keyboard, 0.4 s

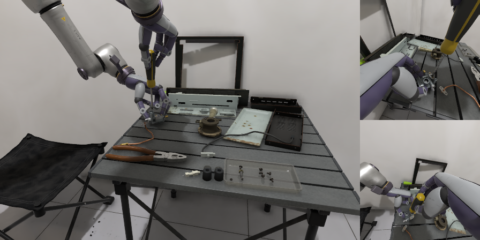R -78 121 660, -24 92 30, 56 -12 82, 16, tips 12 35 136, 24 69 138, 6 66 138, -11 28 71. L -82 297 710, 19 78 -60, -95 0 -31, 30, tips 17 -29 136, 24 -73 137, 6 -79 137, -11 -28 70. Camera 320, 0 40 91, 100 1 0

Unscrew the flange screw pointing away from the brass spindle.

R> s1 e35 j4 x15 thumb 0 1 -1 L> x15 middle 0 0 -1
